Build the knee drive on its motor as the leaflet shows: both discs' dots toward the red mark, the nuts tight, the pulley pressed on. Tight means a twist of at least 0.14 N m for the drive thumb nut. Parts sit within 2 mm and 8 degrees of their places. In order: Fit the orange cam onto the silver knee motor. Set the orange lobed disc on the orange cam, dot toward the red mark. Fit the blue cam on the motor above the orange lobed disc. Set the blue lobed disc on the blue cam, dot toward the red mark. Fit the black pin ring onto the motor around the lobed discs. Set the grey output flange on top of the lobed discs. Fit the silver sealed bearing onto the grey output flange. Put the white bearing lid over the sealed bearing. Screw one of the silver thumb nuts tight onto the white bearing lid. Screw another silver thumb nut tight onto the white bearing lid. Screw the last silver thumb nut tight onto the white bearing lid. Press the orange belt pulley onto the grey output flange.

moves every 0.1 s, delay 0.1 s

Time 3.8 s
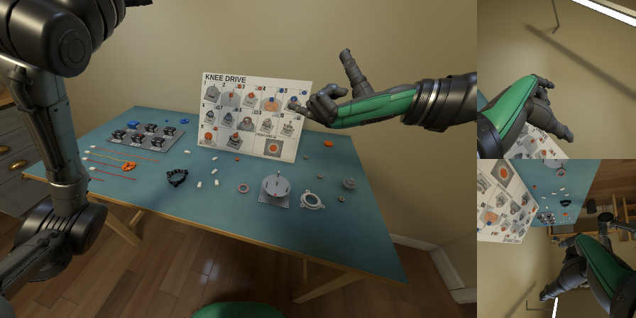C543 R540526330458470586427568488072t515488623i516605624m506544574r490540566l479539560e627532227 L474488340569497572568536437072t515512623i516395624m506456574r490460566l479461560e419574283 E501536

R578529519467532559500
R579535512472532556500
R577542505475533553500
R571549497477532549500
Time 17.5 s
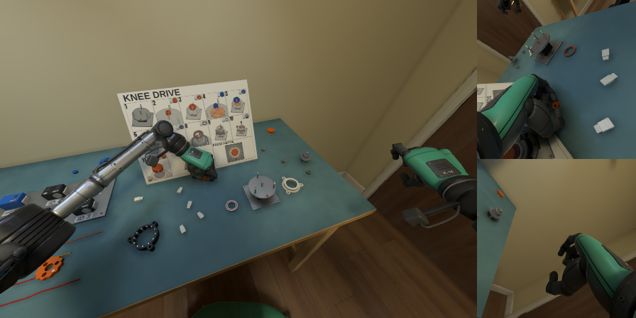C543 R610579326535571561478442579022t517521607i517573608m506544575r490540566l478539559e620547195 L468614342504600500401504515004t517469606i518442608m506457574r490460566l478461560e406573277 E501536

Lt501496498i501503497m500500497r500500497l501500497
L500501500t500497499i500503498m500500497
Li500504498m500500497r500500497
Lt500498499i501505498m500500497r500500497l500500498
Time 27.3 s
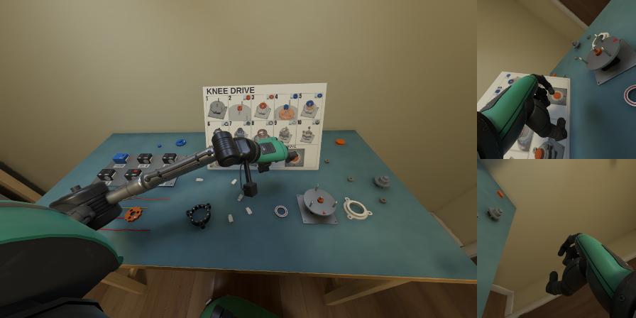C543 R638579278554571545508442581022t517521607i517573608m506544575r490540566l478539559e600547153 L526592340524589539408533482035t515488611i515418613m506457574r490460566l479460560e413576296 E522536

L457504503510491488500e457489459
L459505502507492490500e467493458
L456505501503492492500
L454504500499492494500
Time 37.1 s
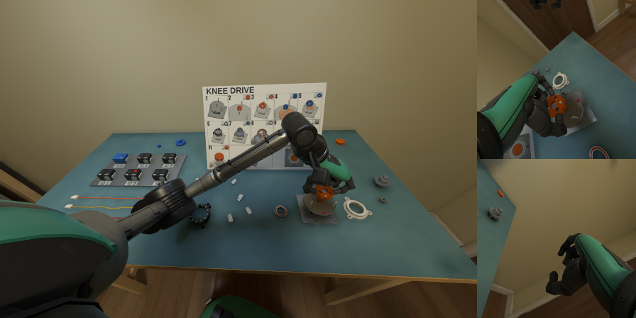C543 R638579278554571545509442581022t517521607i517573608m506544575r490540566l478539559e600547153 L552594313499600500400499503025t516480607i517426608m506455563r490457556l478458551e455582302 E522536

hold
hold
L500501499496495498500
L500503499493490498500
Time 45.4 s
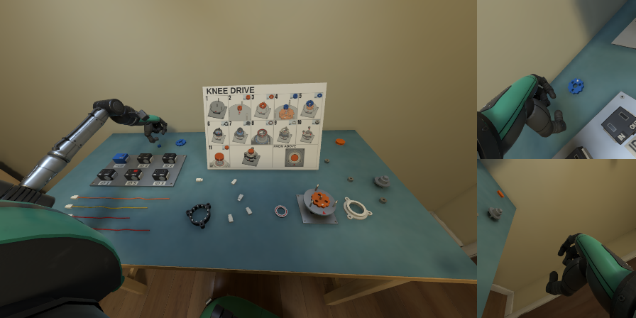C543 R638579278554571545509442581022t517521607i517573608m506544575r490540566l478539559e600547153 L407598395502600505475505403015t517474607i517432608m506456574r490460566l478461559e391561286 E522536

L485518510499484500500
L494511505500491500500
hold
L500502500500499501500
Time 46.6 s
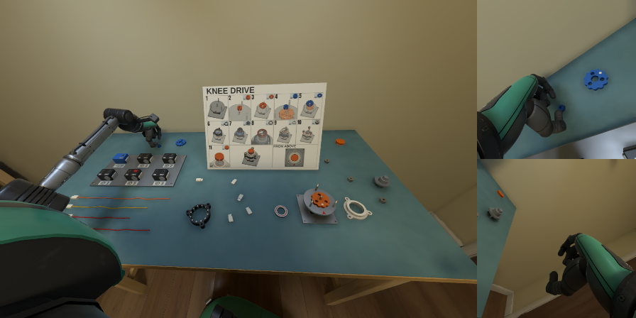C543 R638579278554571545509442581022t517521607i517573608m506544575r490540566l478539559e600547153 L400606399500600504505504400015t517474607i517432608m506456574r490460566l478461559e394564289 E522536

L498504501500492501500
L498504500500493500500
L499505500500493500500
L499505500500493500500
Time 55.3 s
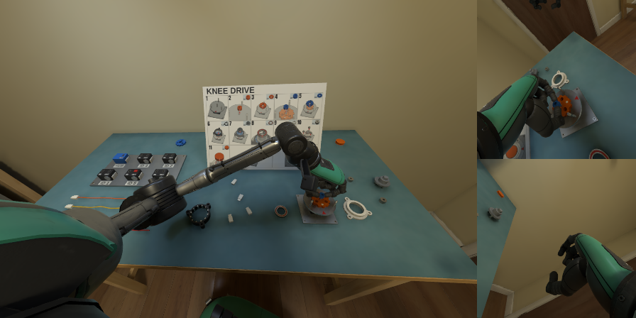C543 R638579278554571545509442581022t517521607i517573608m506544575r490540566l478539559e600547153 L552598314505600500400505504004t518467606i518441608m507455563r490457556l478458551e449580304 E522536

L500505500
L500505500
L500505500
L500505500
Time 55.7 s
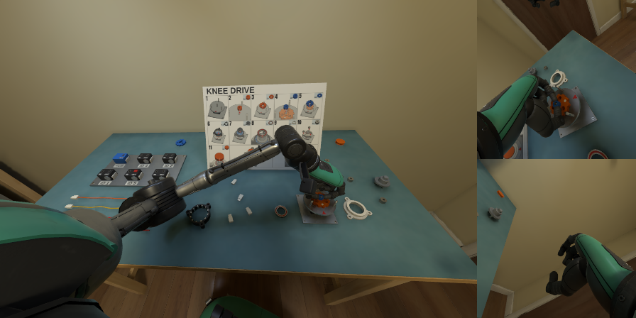C543 R638579278554571545509442581022t517521607i517573608m506544575r490540566l478539559e600547153 L552600314505600499400505504004t518467606i518441608m507455563r490457556l478458551e448581303 E522536

L500504500
L500503500
L500500500
hold
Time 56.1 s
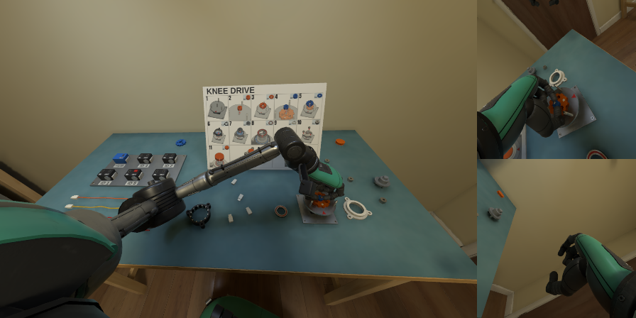C543 R638579278554571545509442581022t517521607i517573608m506544575r490540566l478539559e600547153 L552601314505600500400505504004t518467606i518441608m507455563r490457556l478458551e448581303 E522536

hold
hold
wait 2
Lt500498499i501503499
Lt500499500i500501500
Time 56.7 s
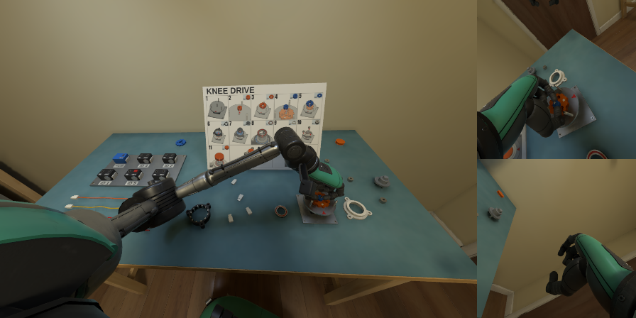C543 R638579278554571545509442581022t517521607i517573608m506544575r490540566l478539559e600547153 L552601314505600500400505504004t518467606i518441608m507455563r490457556l478458551e448581303 E522536

Lt500501500i500499500
Lt500502500i499498500
L500500501t500503500i500498500
Lt500503500i500497500
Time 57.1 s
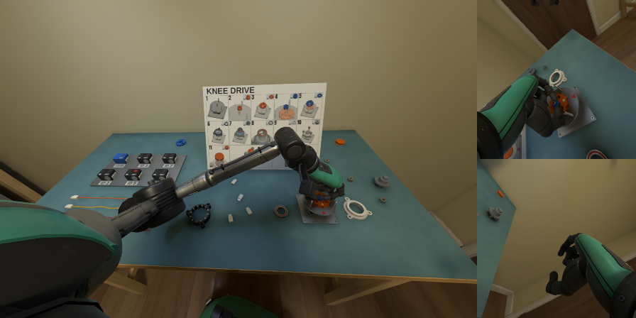C543 R638579278554571545509442581022t517521607i517573608m506544575r490540566l478539559e600547153 L552601314505600500400505504005t518468606i518440608m507455563r490457556l478458551e448581303 E522536

Lt500505501i500496500
hold
Lt500504500
hold
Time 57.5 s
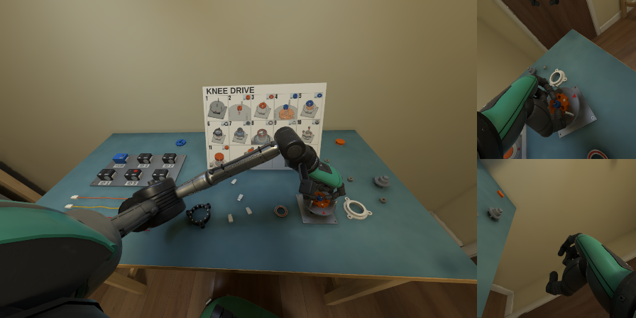C543 R638579278554571545509442581022t517521607i517573608m506544575r490540566l478539559e600547153 L552601314505600500400505504011t518472606i518436608m507455563r490457556l478458551e448581303 E522536

hold
hold
hold
hold
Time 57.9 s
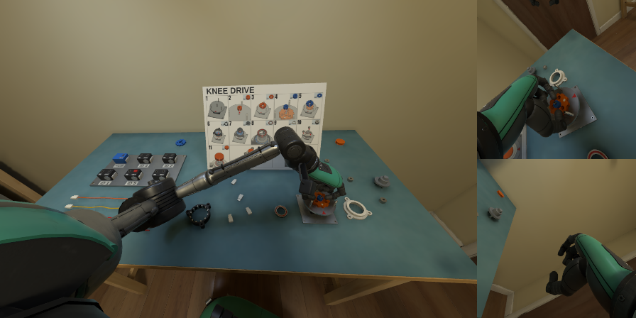C543 R638579278554571545509442581022t517521607i517573608m506544575r490540566l478539559e600547153 L552601314505600500400505504014t518474606i518435608m507455563r490457556l478458551e448581303 E522536

L500492499t500500501
L498483499t499503501i499496500m500501503r500501502l500501501
L487475496t498508501i498490500m500500506r500503503l501503503
L472471493501500499500t497513505i497485503m500500506r500502506l500501504
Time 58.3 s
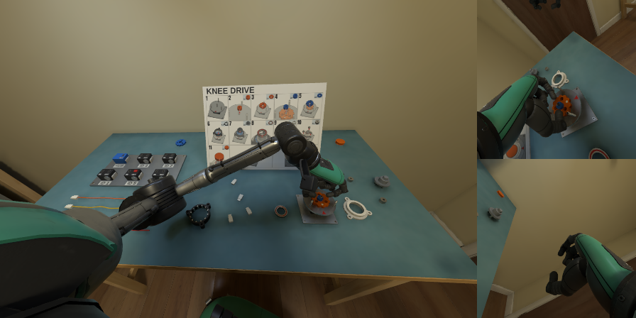C543 R638579278554571545509442581022t517521607i517573608m506544575r490540566l478539559e600547153 L551597314505600500400505504016t517475606i518433608m507456564r490458557l478458551e448580304 E522536

L455474497504500499500t498511505i498487505m500500506r500501504l501502504
L442481503507500498500t499507504m500501505r500500503l501501506
L436487511511500497500m500501504r500500502l501501504
L435491517514500496500m500500503r500500502
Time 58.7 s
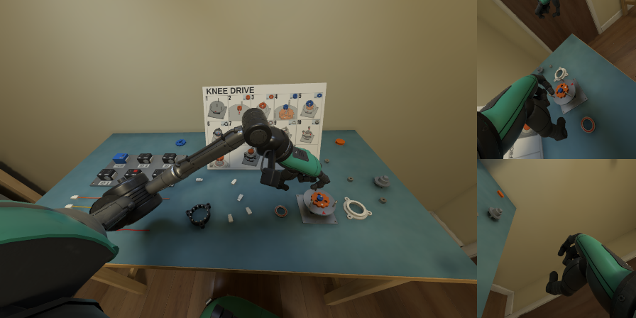C543 R638579278554571545509442581022t517521607i517573608m506544575r490540566l478539559e600547153 L531587314508599508400508504035t515487611i515419613m507456572r490460562l479461557e433578304 E522536

L437495521515499495500r500500502l500500501
L439499524516499495500r500500502l500500501
L445501525515499496500r500500502
L450502525512500497500r500500502
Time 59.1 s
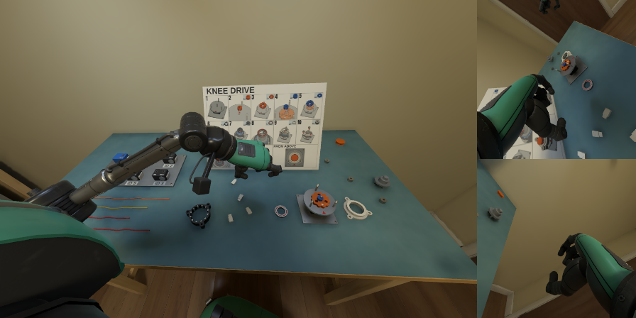C543 R638579278554571545508442581022t517521607i517573608m506544575r490540566l478539559e600547153 L505584324516594530401514506036t515488612i515418613m507456574r490460564l479461559e402570293 E522536

L458502522509498497500
L471501516505496497500e471433482
L482501511502495498500e488420495
L485502510500495498500e497423497
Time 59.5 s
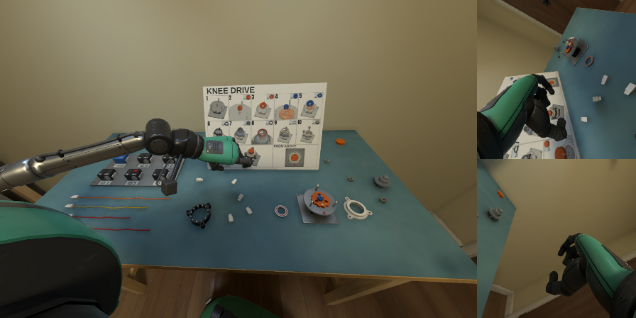C543 R638579278554571545508442581022t517521607i517573608m506544575r490540566l478539559e600547153 L491584332519589541402518505036t515488612i515418613m507456574r490460566l479461559e383545281 E522536

L483501511500494497500e501442493
L482501512500493496500
L481501512500493496500
L470503520497486494500
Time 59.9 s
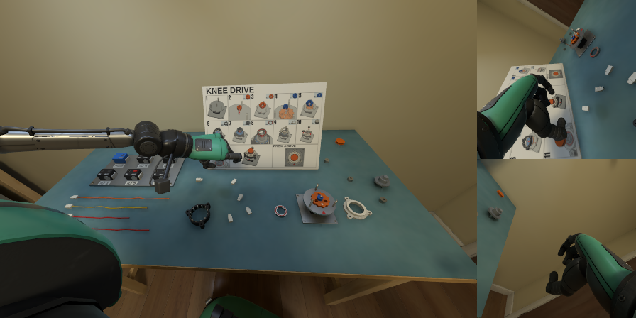C543 R638579278554571545509442581022t517521607i517573608m506544575r490540566l478539559e600546153 L483585337519588543403523496036t515488612i515418613m507456574r490460566l479461559e382520278 E522536

L457504531493476491500e499482485
L449506539489470490500e495496486
L448507542485469491500e495507492
L450508545482468493500e496514500
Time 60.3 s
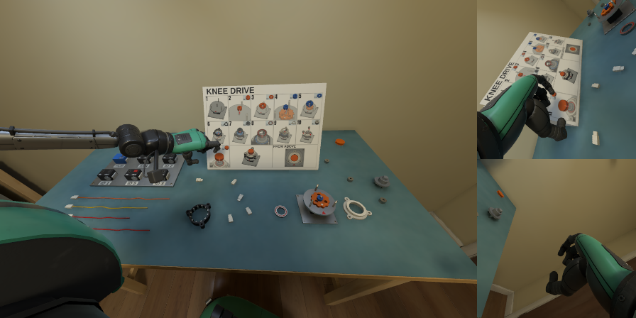C543 R638579278554571545509442581022t517521607i517573608m506544575r490540566l478539559e600547153 L465587351516591539414532460036t515488612i515418613m507456574r490460566l479461559e381513273 E522536

L452509546481467496500e497520506
L453509548481465498500
L456511548482464500500
L459513549484463501500
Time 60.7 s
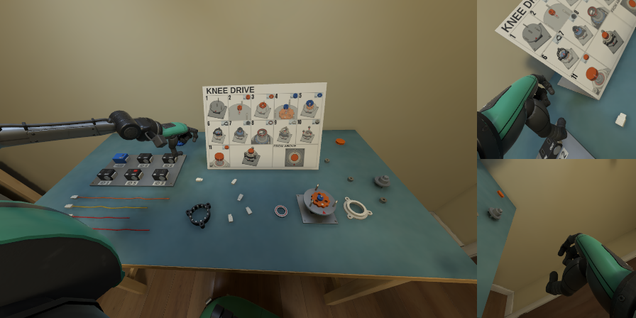C543 R638579278554571545509442581022t517521607i517573608m506544575r490540566l478539559e600546153 L445591369508598518447520418036t515488612i515418613m507456574r490460566l479461559e380521275 E522536

L461514549487462502500
L466516548490461502500
L471517547492461502500
L480517542495463502500
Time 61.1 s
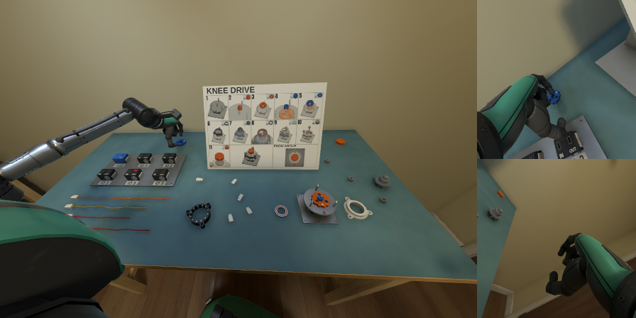C543 R638579278554571545509442581022t517521607i517573608m506544575r490540566l478539559e600546153 L430596387503600504491504400036t515488612i515418613m507456574r490460566l479461559e386548286 E522536

L487515536498467502500
L493511526500475502500
L497508516500483502500
L499505508500491502500
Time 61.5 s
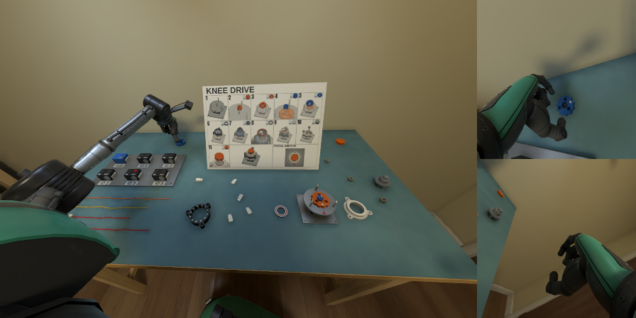C543 R638579278554571545509442581022t517521607i517573608m506544575r490540566l478539559e600546153 L423603402502600500539499408036t515488612i515418613m507456574r490460566l479461559e403561299 E522536

hold
hold
hold
hold
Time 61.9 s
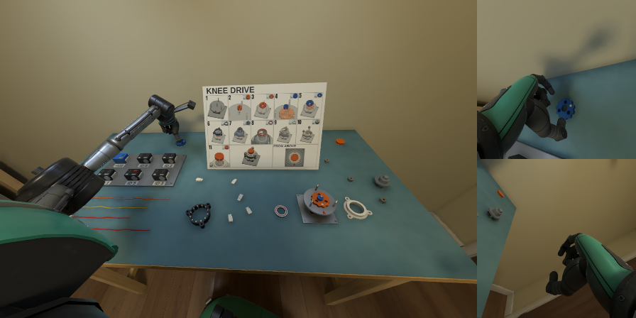C543 R638579278554571545509442581022t517521607i517573608m506544575r490540566l478539559e600546153 L423604404500600500544500410036t515488612i515418613m507456574r490460566l479461559e406562301 E522536

L500502499
L500505499
L500505499500499500500
L501505499
L500505499
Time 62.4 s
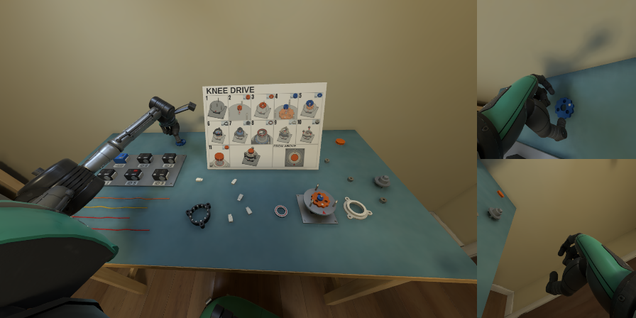C543 R638579278554571545509442581022t517521607i517573608m506544575r490540566l478539559e600546153 L423606404500600500544500410036t515488612i515418613m507456574r490460566l479461559e406563301 E522536

L500505499
L500505499
L500505499
L500505500
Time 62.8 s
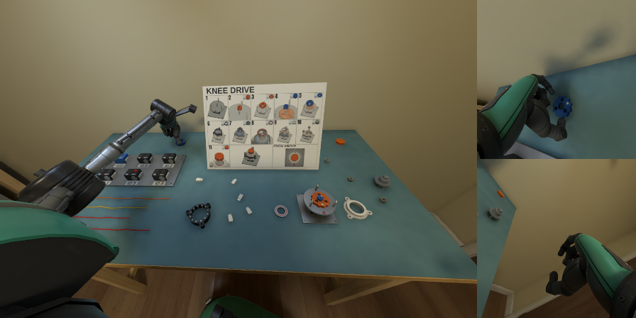C543 R638579278554571545509442581022t517521607i517573608m506544575r490540566l478539559e600546153 L423608403500600499544500410036t515488612i515418613m507456574r490460566l479461559e406563301 E522536

L500504500
L500505500
L500505500
L500505499
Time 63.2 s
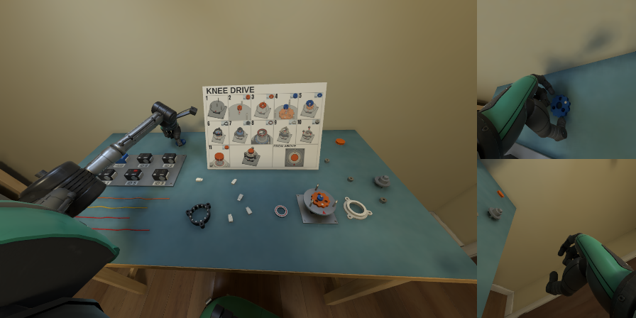C543 R638579278554571545509442581022t517521607i517573608m506544575r490540566l478539559e600546153 L423610403500600500544500410036t515488612i515418613m507456574r490460566l479461559e407564300 E522536

L500505499
L500505500
L500499500
hold
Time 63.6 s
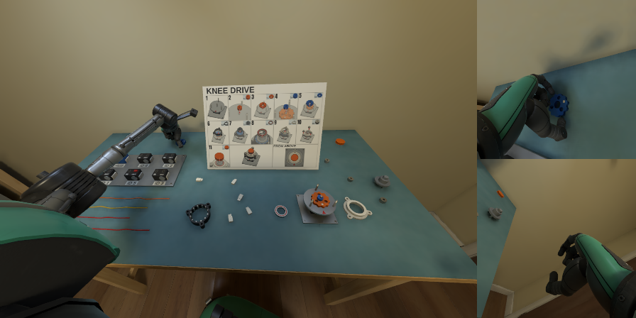C543 R638579278554571545509442581022t517521607i517573608m506544575r490540566l478539559e600546153 L423612403500600500544500410036t515488612i515419612m507456574r490460566l479461559e407565300 E522536

hold
L500500500
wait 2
L499501500t500498498i500501498
L499503500501499500500t500497500i500503500m500500499r500500499
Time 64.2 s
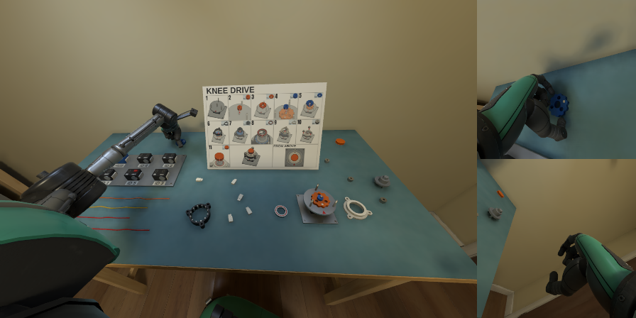C543 R638579278554571545509442581022t517521607i517573608m506544575r490540566l478539559e600546153 L423611403500600500544500410036t515488612i515418613m507456574r490460566l479461559e407564300 E522536

L499504500t500493499i500507499m500500497r500500497l500499498
L499504500500500500500t500490499i501510499l501500497
Lt501491498m500500497r500500497
Li501506499m500500497r500500497l501499498
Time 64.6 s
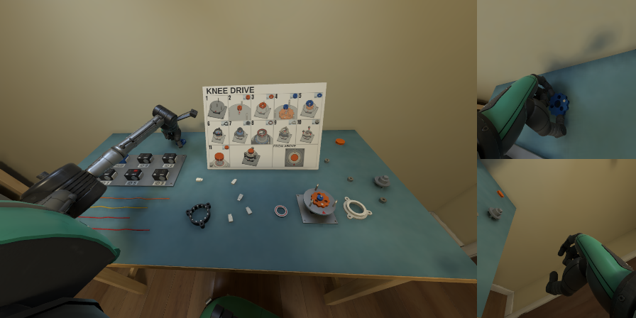C543 R638579278554571545509442581022t517521607i517573608m506544575r490540566l478539559e600546153 L422612404500600501545501411026t515481610i516425611m507456571r490460563l479461557e407565300 E522536

Li501505499m500500497l500500498
Li501505499m500500497r500500497l500500498
Lm500500497l500500498
Li501505498m500500497r500500497l500499498
Lt500496498m500500497l500499498
L501502499m500500497r499499498l500499498
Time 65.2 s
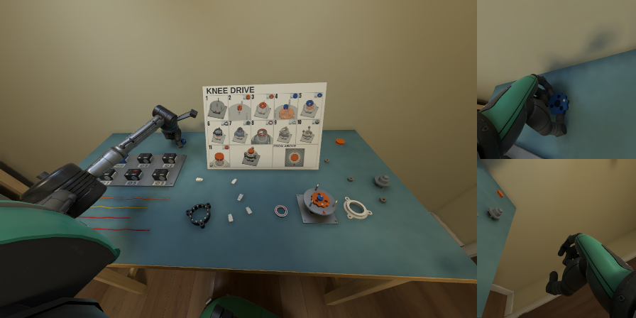C543 R638579278554571545509442581022t517521607i517573608m506544575r490540566l478539559e600546153 L422612403500600501545501411025t516480610i516425610m507456566r491460559l479460553e407565300 E522536

Ll500499498
Lt501492495i501508495m500499498
Lr500499499l500499499
L500499499t501489496i501510496
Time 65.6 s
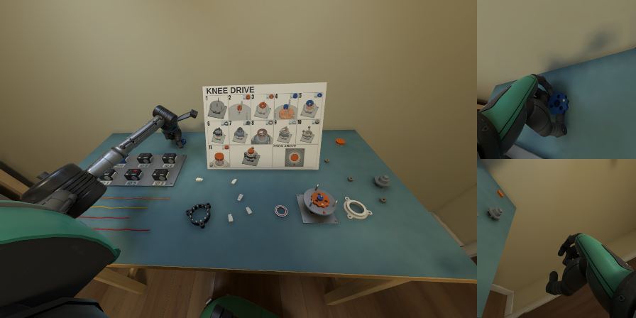C543 R638579278554571545509442581022t517521607i517573608m506544575r490540566l478539559e600546153 L423613403500600500545500411025t516481608i516426608m507455563r490459557l478459551e407565300 E522536

L500489497500502500500r500499499
L501478494500506500500r500498499
L504466485500515500500t500490497i502510497
L507458476500523500500
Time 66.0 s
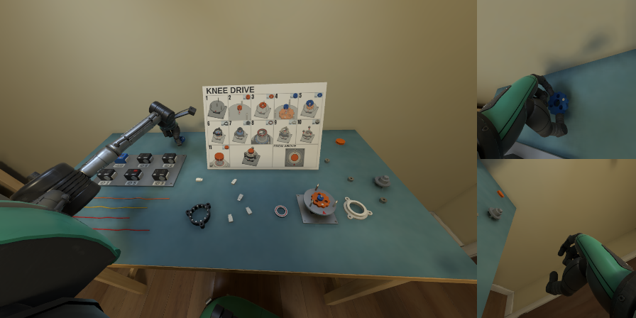C543 R638579278554571545509442581022t517521607i517573608m506544575r490540566l478539559e600546153 L423607401500600500539500408025t517480607i516425608m507455563r490457556l478458551e404563299 E522536

L511455470500527500500
L515456467500528499500
L518459466499528499500
L521462466499529499500
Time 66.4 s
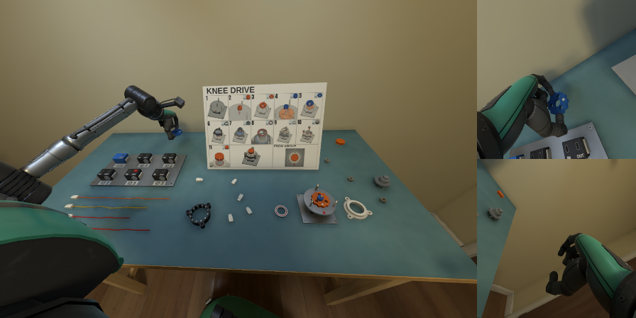C543 R638579278554571545509442581022t517521607i517573608m506544575r490540566l478539559e600546153 L429588389500600501501501400025t517480607i517425608m507455563r490457556l478458551e391554291 E522536

L525465465499530499500
L528467464500530499500
L531470463500530499500
L534473463499529499500
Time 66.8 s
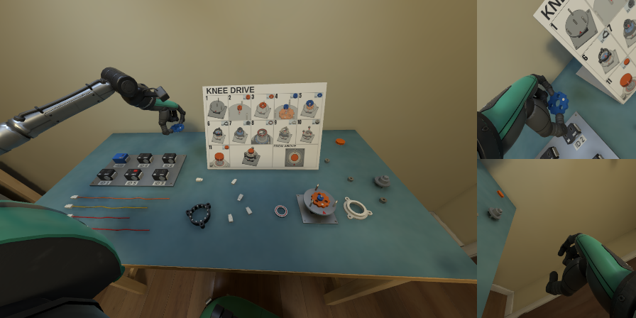C543 R638579278554571545509442581022t517521607i517573608m506544575r490540566l478539559e600546153 L438576376499600501465501406025t517480607i517425608m507455563r490457556l478458551e383539283 E522536

L536477464499529499500
L538480465499530499500
L539483465499530499500e507519512
L541485465500530499500e512527517
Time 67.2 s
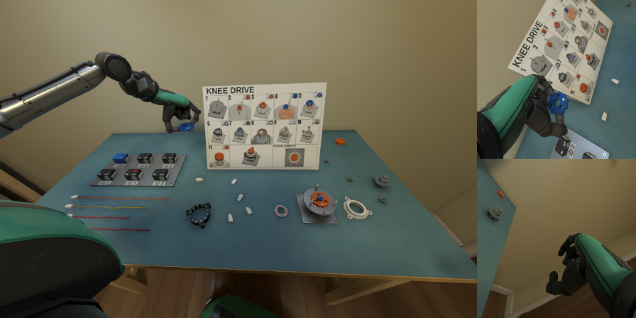C543 R638579278554571545509442581022t517521607i517573608m506544575r490540566l478539559e600546153 L455565359500600500425500433025t517480607i517425608m507455563r490457556l478458551e382535282 E522536

L543488465500530500500e519533524
L544491465500529500500
L545494467500530500500
L546496468499529500500
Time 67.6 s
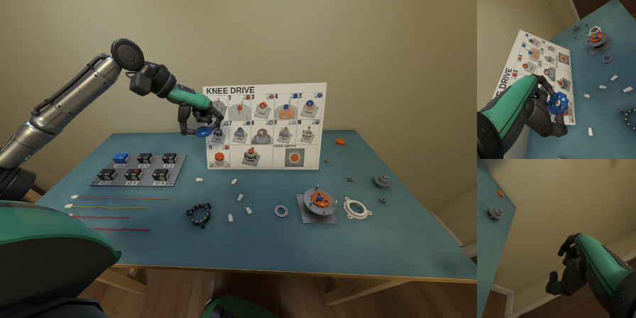C543 R638579278554571545509442581022t517521607i517573608m506544575r490540566l478539559e600547153 L471561346500600501406500465025t517480607i517425608m507455563r490457556l478458551e389547291 E522536

L546499469499525500500
L546502470500519500500
L547505471500510500500
L547507472
